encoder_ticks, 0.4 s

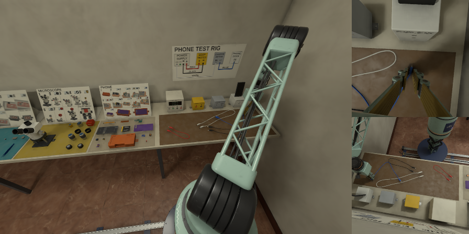R joints 76 63 75 0 43 -35, 259 -921 28, 0 0 -100, -67 -75 0, 18. Torso joints 180. Base. Camera 40 154 830, 53 -49 -69, -68 -73 0
2914,2762,2899,2052,2532,1653,18,180,0,0,2048

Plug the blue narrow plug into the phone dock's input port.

2914,2749,2903,2051,2539,1654,32,180,0,0,2048
